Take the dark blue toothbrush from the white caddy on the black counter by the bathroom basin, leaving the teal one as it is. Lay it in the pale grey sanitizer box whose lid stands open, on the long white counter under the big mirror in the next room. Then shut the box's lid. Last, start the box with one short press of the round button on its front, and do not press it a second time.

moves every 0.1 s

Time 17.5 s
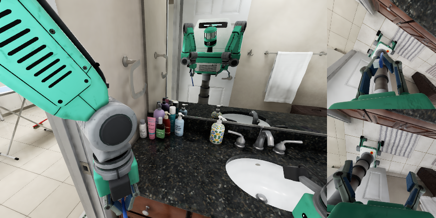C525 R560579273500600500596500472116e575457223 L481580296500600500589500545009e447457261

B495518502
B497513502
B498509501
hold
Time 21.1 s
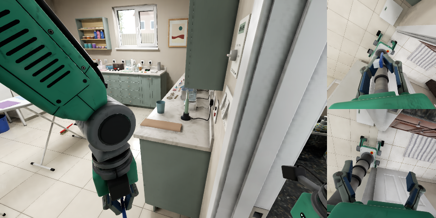C525 R559579273500600500596500472116e576457223 L480580296500600500589500545009e448457261

B501580500
B500580500
B500580500
B500578500
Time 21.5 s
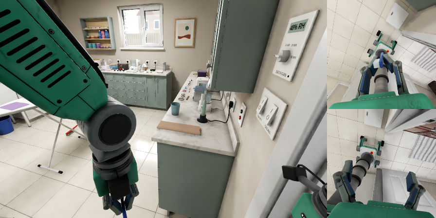C525 R559579273500600500596500472116e576457223 L480580296500600500589500545009e448457261

B500578500
B500576499
B500575499
B500572500
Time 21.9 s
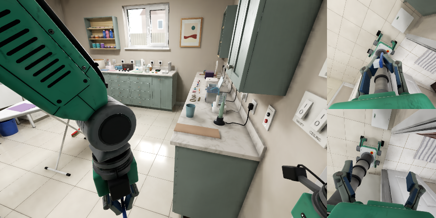C525 R559579273500600500596500472116e576457223 L480580296500600500589500545009e448457261

B500571500
B501568500
B501565500
B500563500
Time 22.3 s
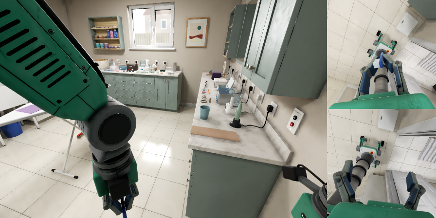C525 R559579273500600500596500472116e576457223 L480580296500600500589500545009e448457261

B500560500
B500557500
B500554500
B500550500
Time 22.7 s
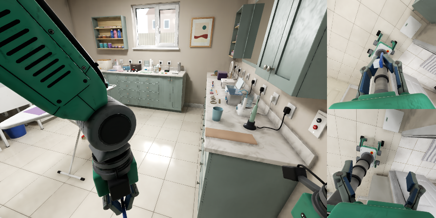C525 R559579273500600500596500472116e575457223 L480580296500600500589500545009e448457261

B500547500
B500543499
B500540499
B501535500
